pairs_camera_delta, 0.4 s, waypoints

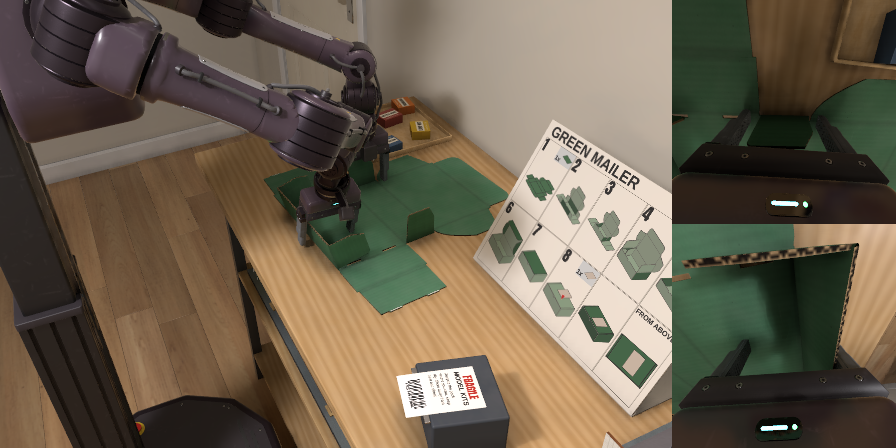R -20 16 1400, -8 67 74, -91 24 -32, 97. L 62 -98 1554, 6 80 60, 91 -29 30, 94. Base. Camera 860, -6 -80 -59

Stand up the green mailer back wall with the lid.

R: position x=+4 y=+6 z=+16 rotation rx=-0.1 ry=-0.5 rz=+0.4 grip=+1 | L: position x=-1 y=+9 z=-1 rotation rx=-0.6 ry=+0.5 rz=+0.0 grip=+1
